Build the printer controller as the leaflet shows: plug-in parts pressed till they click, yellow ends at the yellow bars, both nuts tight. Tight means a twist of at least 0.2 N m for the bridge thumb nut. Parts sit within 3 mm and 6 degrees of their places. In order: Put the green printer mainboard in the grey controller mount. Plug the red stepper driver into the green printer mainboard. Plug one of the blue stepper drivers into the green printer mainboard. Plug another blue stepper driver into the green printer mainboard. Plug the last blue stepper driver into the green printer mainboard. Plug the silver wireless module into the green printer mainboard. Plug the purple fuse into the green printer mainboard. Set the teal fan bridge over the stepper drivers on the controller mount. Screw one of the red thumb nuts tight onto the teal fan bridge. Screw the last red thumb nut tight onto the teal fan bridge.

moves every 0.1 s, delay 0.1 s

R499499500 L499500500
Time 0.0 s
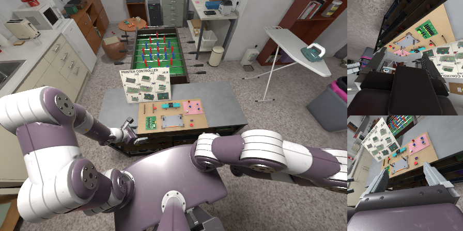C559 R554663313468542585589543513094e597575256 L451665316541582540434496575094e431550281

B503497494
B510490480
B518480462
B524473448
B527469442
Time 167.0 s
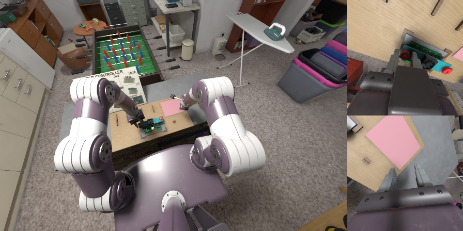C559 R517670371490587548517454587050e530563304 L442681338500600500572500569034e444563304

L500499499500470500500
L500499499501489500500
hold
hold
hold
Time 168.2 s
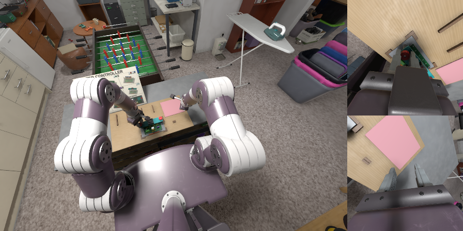C559 R517670371490587548517454587050e529563304 L442681338500600500551500586025e444563304

hold
L499499499500512500500
L499499499500534500500
L499499499500549500500
L499499499500553500500
L500499499500552500500
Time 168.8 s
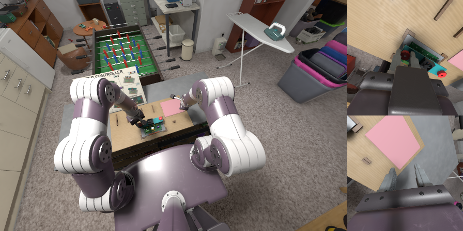C559 R517670371490587548517454587050e529563304 L442681338500600500583500556024e443563304

L500499499500553500500
L500499499500553500500
L500499499500553500500
L500499499500554500500
L500499499500554500500
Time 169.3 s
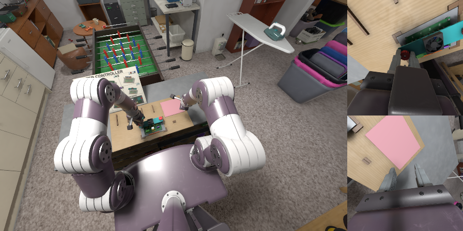C559 R517670371490587548517454587050e530563304 L442681338500600500588500452024e444563304

L500499499500553500500
L500499499500553500500
L500499499500553500500
L500499498500553500500
L500499498500553500500
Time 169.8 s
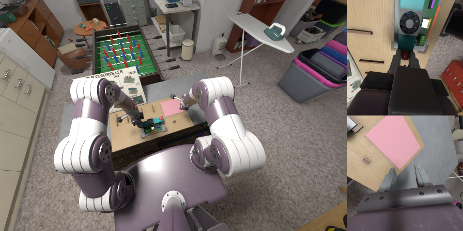C559 R517670371490587548517454587050e530563304 L442681338500600500506500400024e444563304

L500499499500553500500
L500499499500553500500
L500499498500553500500
L499499498500542500500
L499499498500522500500
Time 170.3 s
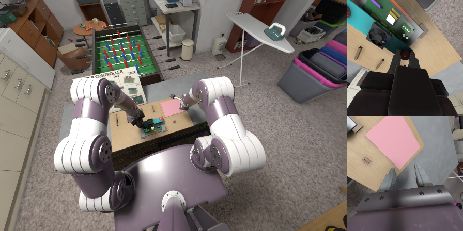C559 R517670371490587548517454587050e530563303 L442682338500600500421500438024e444563304

hold
hold
L500499498500501500515
L500499498500501500512
hold
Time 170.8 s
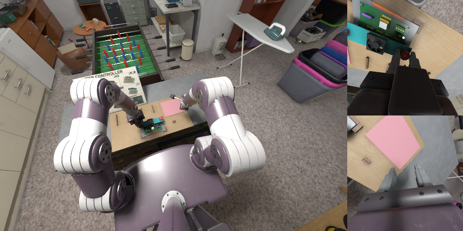C559 R517670371490587548517454587050e529563303 L442682338500600500415500447040e443563304

hold
hold
hold
L499490499501499500500
L497480498502498500506
L484476495508492501500
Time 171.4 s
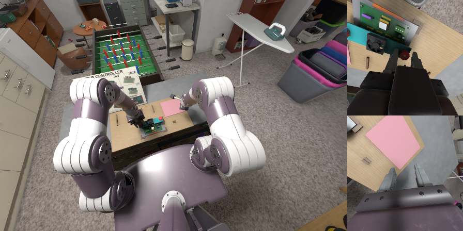C559 R517670371490587548517454587050e530563303 L442680338500600500415500447037e444562303

L468477492514486501504
L457480489517483502500
L451485488517483503503
L448489489516484504500
L447491489515485505500
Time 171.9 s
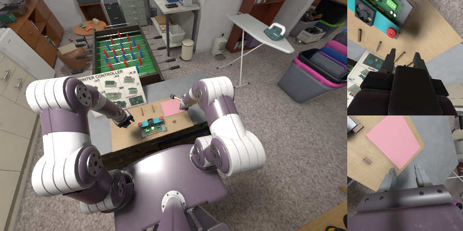C559 R517670371490587548517454587050e530563304 L422669334493596527432515428050e433551288

L448495488514486506500
L453499488512487507500
L466504491508492506500
L480507495503497504500
L492506498
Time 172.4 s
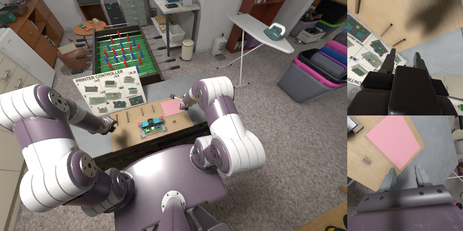C559 R517670371490587548517454587050e530563304 L401668329479588543445525420050e425552284

L498502499
hold
hold
hold
hold
